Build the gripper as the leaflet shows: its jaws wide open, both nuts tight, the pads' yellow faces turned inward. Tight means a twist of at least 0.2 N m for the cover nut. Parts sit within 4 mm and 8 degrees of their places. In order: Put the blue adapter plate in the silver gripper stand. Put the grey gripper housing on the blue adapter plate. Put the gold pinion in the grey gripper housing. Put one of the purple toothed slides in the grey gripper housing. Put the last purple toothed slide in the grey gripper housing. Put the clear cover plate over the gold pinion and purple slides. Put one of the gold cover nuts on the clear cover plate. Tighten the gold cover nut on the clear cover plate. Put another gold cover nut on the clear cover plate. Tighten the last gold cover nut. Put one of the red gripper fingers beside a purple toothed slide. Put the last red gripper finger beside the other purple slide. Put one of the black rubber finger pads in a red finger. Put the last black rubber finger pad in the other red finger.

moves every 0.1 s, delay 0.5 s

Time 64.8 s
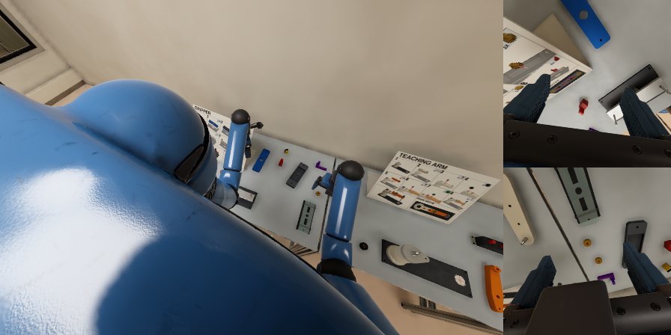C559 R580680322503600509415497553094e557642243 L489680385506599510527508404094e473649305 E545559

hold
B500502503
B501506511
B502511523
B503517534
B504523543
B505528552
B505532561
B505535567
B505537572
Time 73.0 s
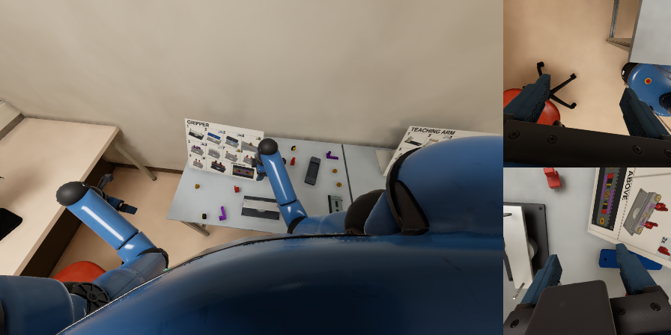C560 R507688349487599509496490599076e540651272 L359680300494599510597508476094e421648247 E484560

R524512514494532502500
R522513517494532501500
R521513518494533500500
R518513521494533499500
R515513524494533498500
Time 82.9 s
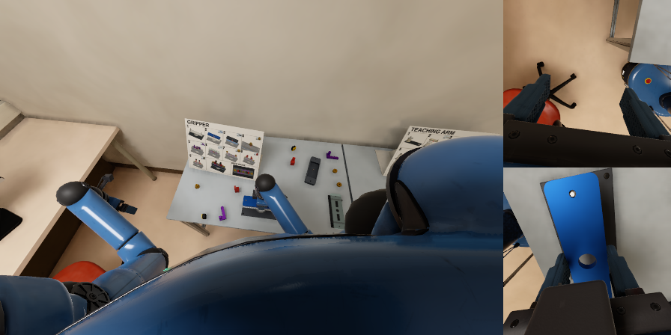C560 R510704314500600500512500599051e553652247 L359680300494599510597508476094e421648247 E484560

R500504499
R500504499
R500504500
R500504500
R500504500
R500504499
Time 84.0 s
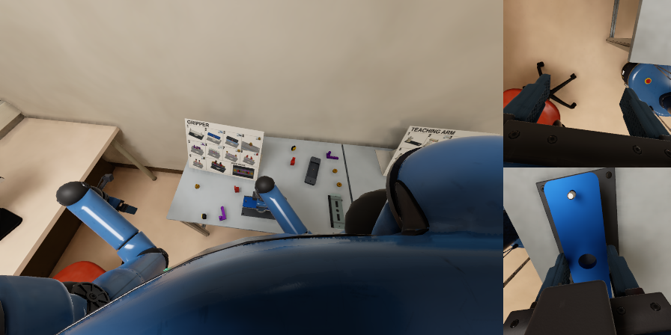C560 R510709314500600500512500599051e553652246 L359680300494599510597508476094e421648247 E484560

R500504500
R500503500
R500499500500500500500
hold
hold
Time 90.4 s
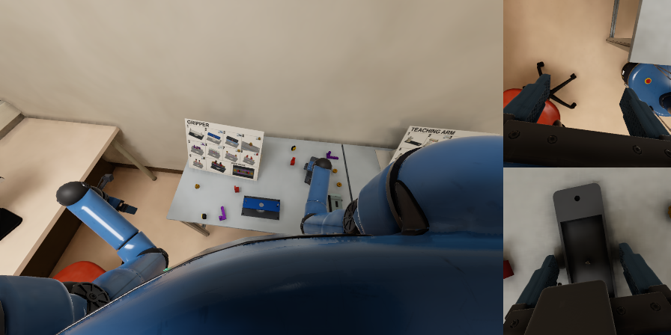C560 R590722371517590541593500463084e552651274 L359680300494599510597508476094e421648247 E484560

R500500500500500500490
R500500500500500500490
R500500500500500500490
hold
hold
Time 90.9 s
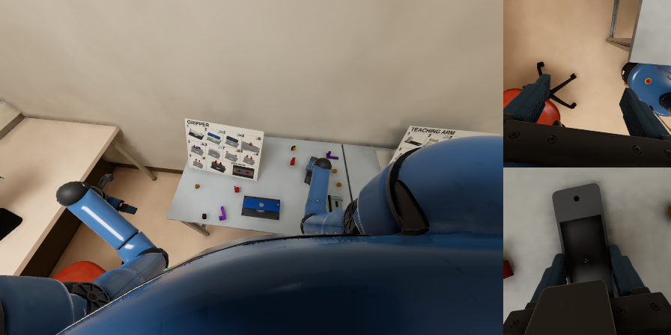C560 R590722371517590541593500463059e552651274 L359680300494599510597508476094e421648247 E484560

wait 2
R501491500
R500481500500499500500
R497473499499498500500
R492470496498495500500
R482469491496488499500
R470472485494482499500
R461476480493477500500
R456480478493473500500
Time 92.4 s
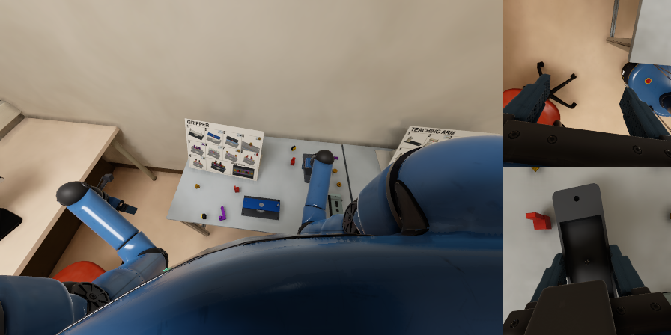C560 R572701362504594534600496500059e548652265 L359680300494599510597508476094e421648247 E484560

R451492476499467505500
R451493476501467506500
R453494476502467506500
R455495477503468506500
R458497479504470506500
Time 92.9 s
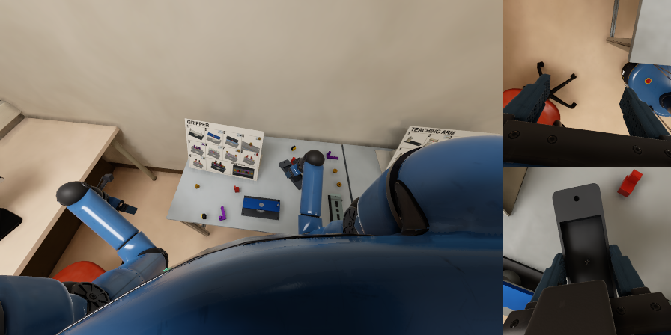C560 R548695350485596523586501550059e546653259 L359680300494599510597508476094e421648247 E484560

R464499481505475506500
R471501485505479505500
R480504490504485504500
R488507493502491503500
R494505497
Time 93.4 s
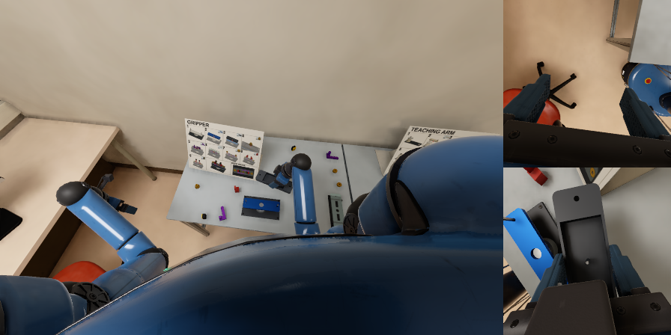C560 R523692337466593511541505591059e546653253 L359680300494599510597508476094e421648247 E484560

hold
R500499500
hold
R500499498
R499500492
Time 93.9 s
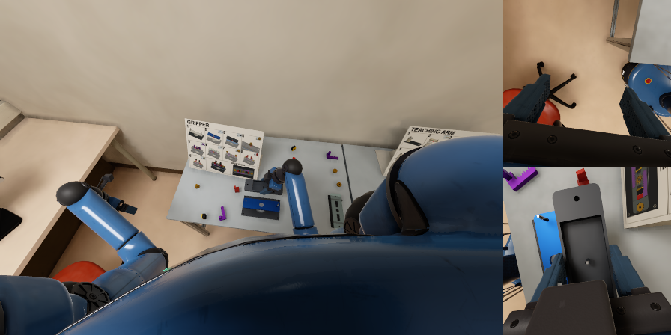C560 R511694331457590505512500599059e547652249 L359680300494599510597508476094e421648247 E484560

R498500484
R498501477
R498503473
R498505474
R498505478
R498504484
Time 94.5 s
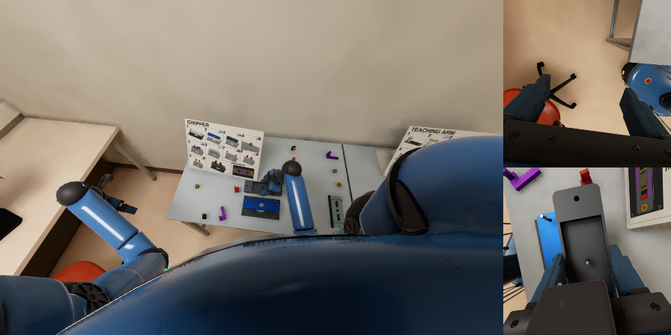C560 R510694328457590505512500599059e547652248 L359680300494599509597508476094e421648246 E484560

R499503489
R500501494
hold
hold
hold
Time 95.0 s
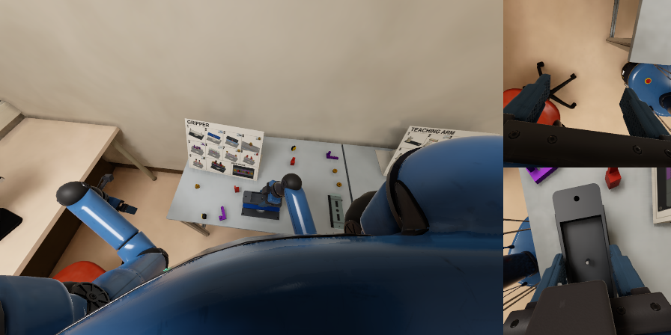C560 R509697316457590505513500599059e550650235 L359680300494599510597508476094e421648247 E484560

R500501500
R500502501
R500503501
R500504500
R500505499
R500505499
R500505499
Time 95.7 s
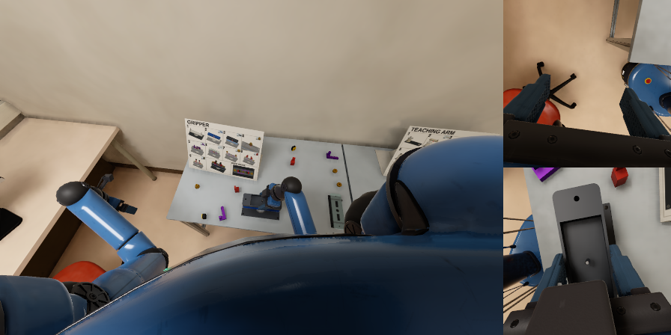C560 R509698313457590505512500599059e552649232 L359680300494599510597508476094e421648247 E484560

R500504499500500500500
R500505499
R500505499
R500505499
R500499500
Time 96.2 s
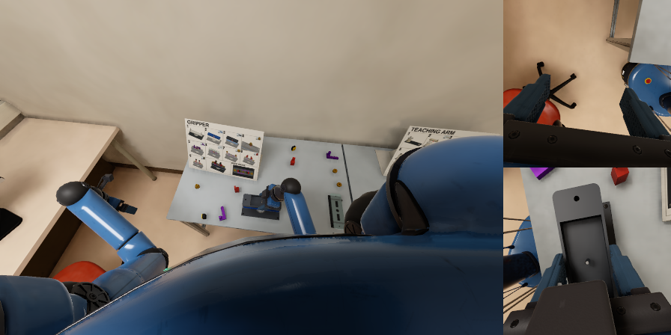C560 R509700313457590506513500599059e552649232 L359680300494599510597508476094e420648247 E484560

hold
hold
hold
hold
hold
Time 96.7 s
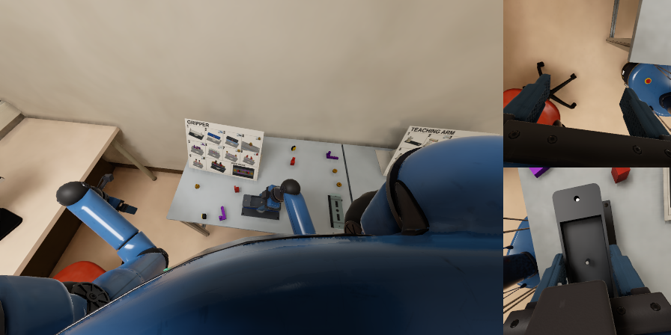C560 R509702314457590506513499599059e552649232 L359680300494599510597508476094e420648247 E484560

hold
R500500499
R501500499
hold
R500500500
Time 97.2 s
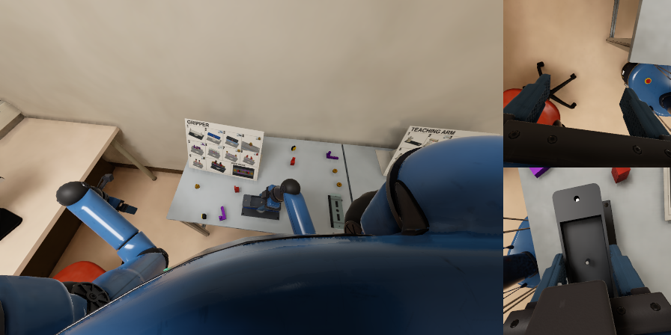C560 R509702314457590506513500599059e552649232 L359680300494599510597508476094e421648247 E484560

hold
R500501500
R499501500
hold
hold
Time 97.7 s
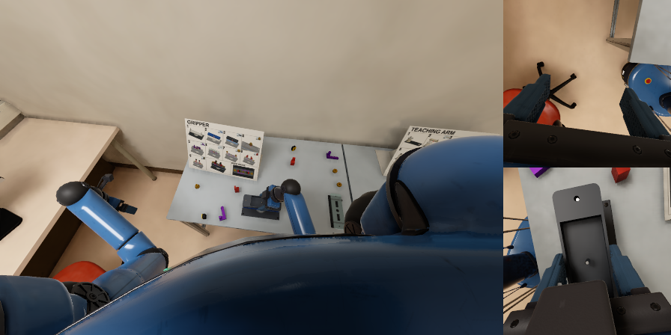C560 R509702313457590506513500599059e552649232 L359680300494599510597508476094e421648247 E484560

R499501499
hold
R500501498
hold
R501501498
R501501499
hold
R501501500
R501502500
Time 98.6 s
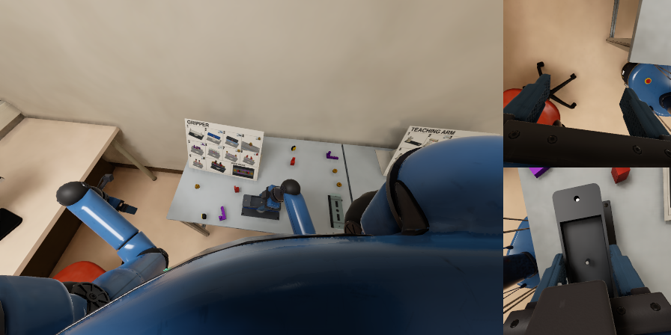C560 R509702313457590506513499599059e552649232 L359680300494599510597508476094e420648246 E484560

R500504500
R499506499
R500508499
R500500501
R500500500
hold
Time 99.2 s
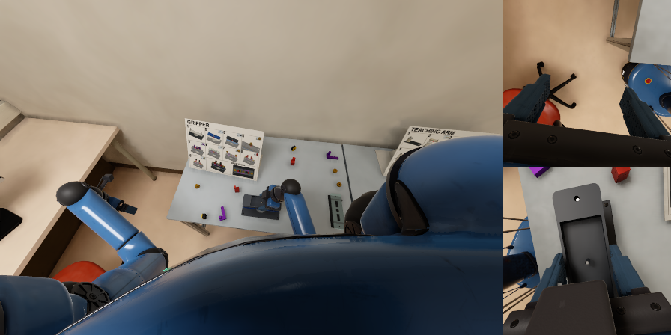C560 R509702314456590506513500599059e551649232 L359680300494599510597508476094e421648247 E484560

hold
hold
hold
hold
R500500499
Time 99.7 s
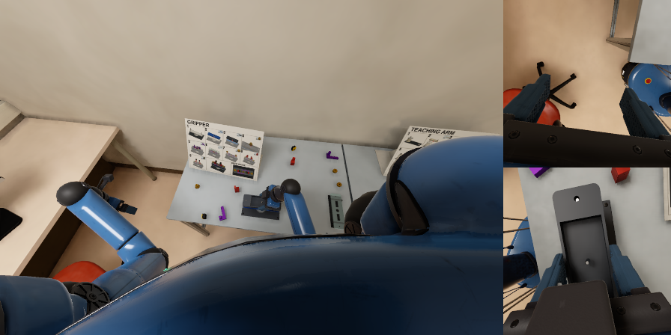C560 R509702314457590506513500599059e552649232 L359680300494599510597508476094e421648246 E484560

R500502499
R500503499
R500502499
R500502499
R500502499
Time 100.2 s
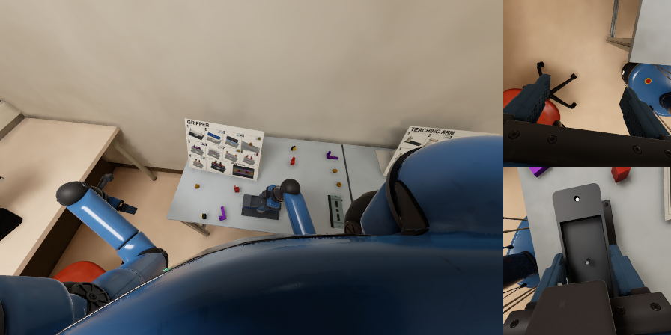C560 R509702314457590506513500599059e551649232 L359680300494599510597508476094e420648247 E484560

R500502499
R500503499
R500503499
R500502499
R500502499
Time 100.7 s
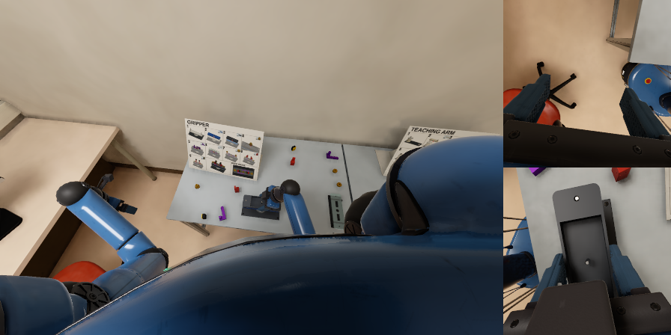C560 R509704314457590506513500599059e552649232 L359680300494599510597508476094e420648247 E484560

R500502499
R500502499
R500502499
R500502499
R500502499
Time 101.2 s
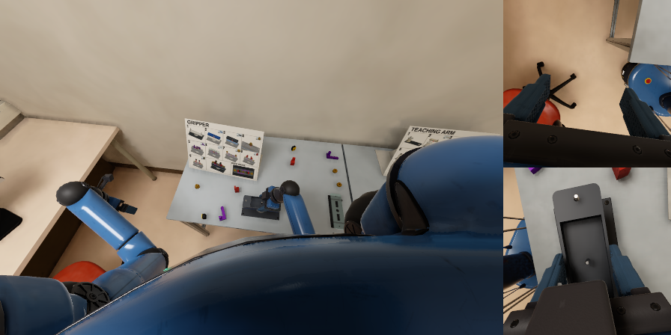C560 R509705313457590506513500599059e552649232 L359680300494599510597508476094e421648246 E484560

R500501499
R500501499
R500502499
R500502499
R500502499
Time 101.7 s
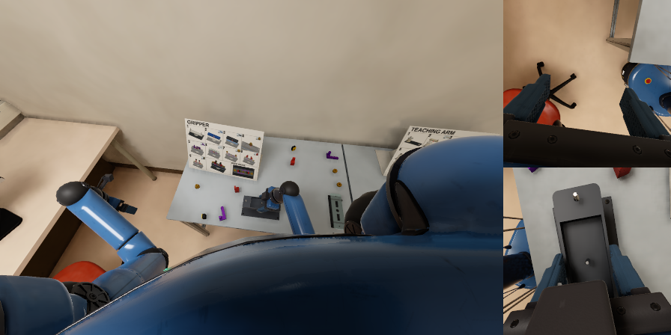C560 R509707313457590506513500599059e552649232 L359680300494599510597508476094e421648246 E484560

R500502499
R500502499
hold
hold
R500503499
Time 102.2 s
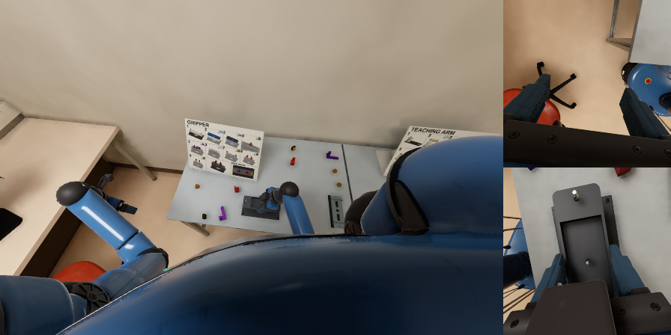C560 R509708313457590506513500599059e552649232 L359680300494599510597508476094e421648246 E484560

hold
R499502499
hold
R500502500
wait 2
R501503500
R502502499
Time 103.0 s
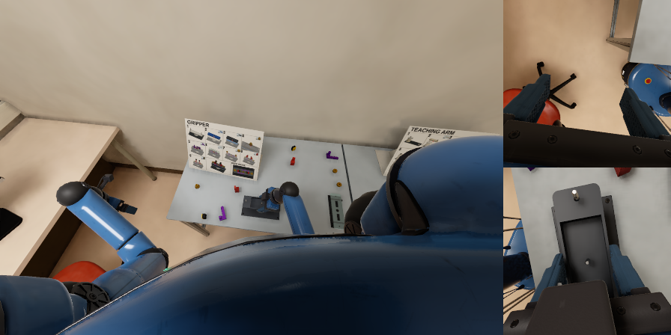C560 R509708314457590506513499599059e551649232 L359680300494599510597508476094e421648247 E484560

R501502499
hold
R500503498
R500502497
R499502498
R498502498
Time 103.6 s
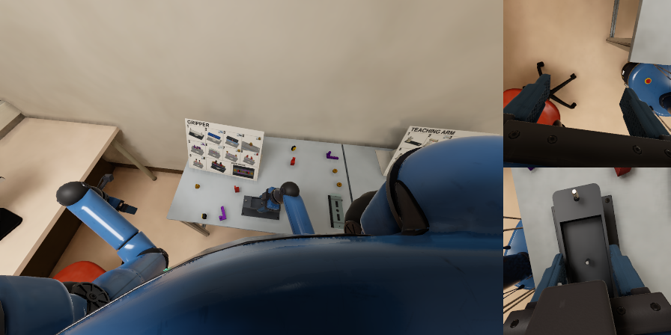C560 R509708314457590506513499599059e552649232 L359680300494599510597508476094e421648247 E484560

R498503497
R497502498
hold
R497503499
R497502500
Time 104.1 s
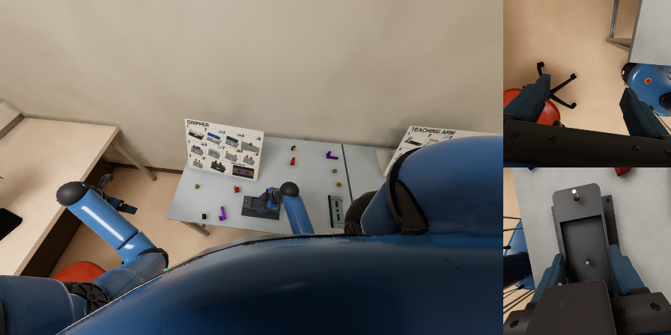C560 R509708313457590506513499599059e551649232 L359680300494599510597508476094e420648246 E484560

hold
hold
R497503502
R498502502
R499502501
R499502502
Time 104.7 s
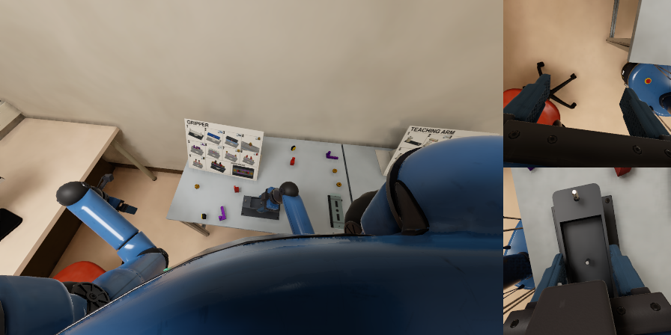C560 R508708314457590506513499599059e551649233 L359679300494599510597508476094e420648247 E484560

R500502502
R501503501
R502502501
R502502500
R502502499
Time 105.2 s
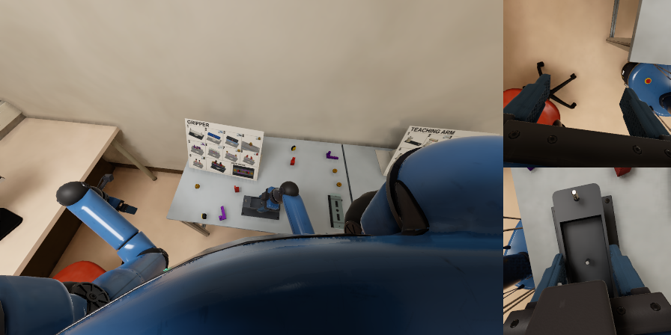C560 R509708314457590506513500599059e551649233 L359680300494599510597508476094e420648247 E484560

R502502498
R502502497
hold
R502503496
R501502495
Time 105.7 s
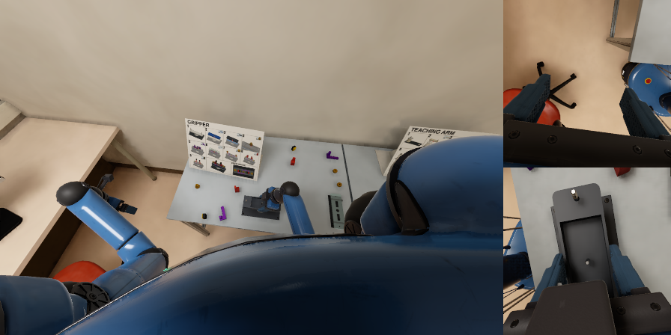C560 R509708314457590506513500599059e552649233 L359680300494599510597508476094e421648247 E484560

hold
R500503494
hold
R500503495
R499503497499499500500
R499502498
